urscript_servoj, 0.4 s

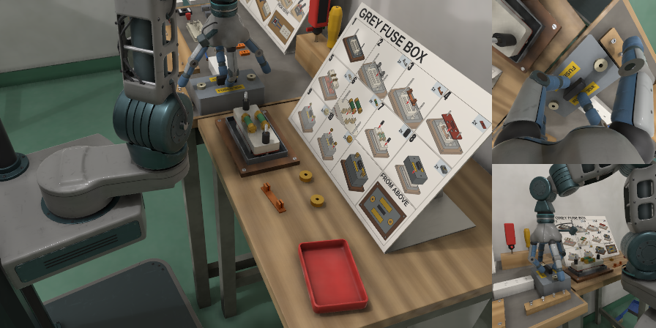R joints 17 -55 0 114 0 67 -41, 464 143 68, 0 0 -100, 18 98 0, 26, tips 0 -23 156, 108 0 150, 0 22 157, -103 0 153. Torso joints 455. Base. Camera 29 -737 633, 37 66 -65, 87 -49 0
servoj([0.3006, -0.9619, -0.0063, 1.9839, -0.0021, 1.1636, -0.7241])
rq_move(213)
set_thumb([0.000, -0.023, 0.156])
set_index([0.108, 0.000, 0.150])
set_middle([0.000, 0.022, 0.157])
set_ring([-0.103, 0.000, 0.153])
set_torso([0.455])
set_base([0.000, 0.000, 0.0000])

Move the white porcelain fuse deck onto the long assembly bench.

servoj([0.2961, -0.9534, -0.0198, 1.9528, -0.0021, 1.2080, -0.7284])
rq_move(157)
set_thumb([0.000, -0.044, 0.157])
set_index([0.123, 0.000, 0.138])
set_middle([0.000, 0.044, 0.157])
set_ring([-0.123, 0.000, 0.139])
set_base([0.000, 0.000, -0.0002])
